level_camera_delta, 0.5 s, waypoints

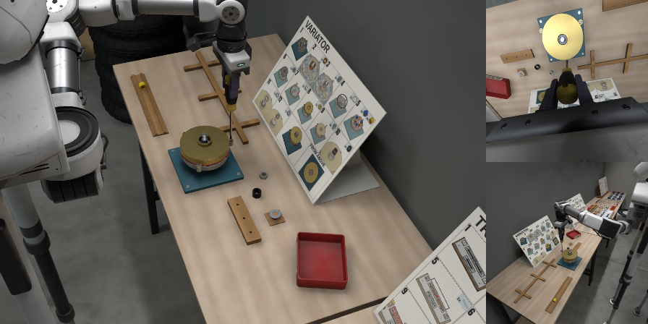R -8 899 1115, -1 100 0, -39 0 92, 31. Base. Camera 1982, 2 72 70, 100 -3 0

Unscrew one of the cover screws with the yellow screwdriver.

R503502497501365499469 B500500500
